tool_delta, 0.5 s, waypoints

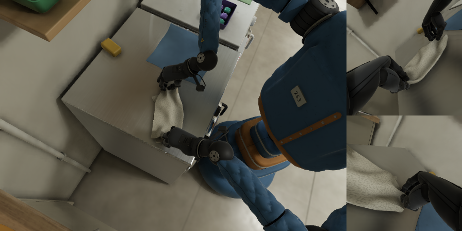R 52 750 446, -4 100 0, -99 -4 13, 0, tips 18 46 119, 25 63 124, 6 62 123, -14 60 121. L 67 739 221, -20 97 14, 87 24 -43, 0, tips 15 -37 125, 24 -54 126, 6 -53 126, -13 -48 121. Camera 1618, 9 92 39, 100 -9 0

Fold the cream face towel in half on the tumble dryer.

R499496502501500500500t502519492i498480494m500492497r500497500 L500500501500500500500t507461481i498523489m500513492r500499500
